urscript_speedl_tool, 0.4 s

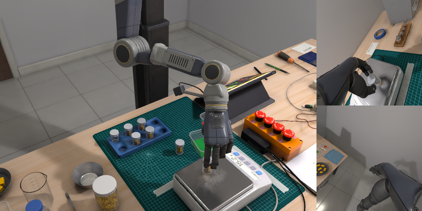R -607 283 867, 0 100 0, -83 0 -55, 96, tips 15 -12 123, 21 106 124, 4 106 125, -13 107 122, -28 104 102. L 133 628 577, 0 100 -3, 3 3 100, 33, tips 15 -23 124, 24 -70 125, 6 -70 126, -10 -41 66, -21 -39 60. Camera 1516, -1 61 79, 100 1 0

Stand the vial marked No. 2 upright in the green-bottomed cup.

speedl(in_tool([0.000, 0.000, 0.000, 0.00, 0.00, 0.00]), a=5) # right
rq_move(0) # right
set_thumb([0.000, 0.000, 0.000]) # right
set_index([0.000, 0.000, 0.000]) # right
set_middle([0.000, 0.000, 0.000]) # right
set_ring([0.000, 0.000, 0.000]) # right
set_little([0.000, 0.000, 0.000]) # right
speedl(in_tool([0.000, 0.001, 0.012, 0.00, 0.00, 0.00]), a=5) # left
rq_move(224) # left
set_thumb([0.002, -0.007, -0.003]) # left
set_index([-0.002, 0.003, -0.002]) # left
set_middle([0.000, 0.005, -0.003]) # left
set_ring([0.000, 0.000, -0.002]) # left
set_little([0.000, 0.000, -0.003]) # left
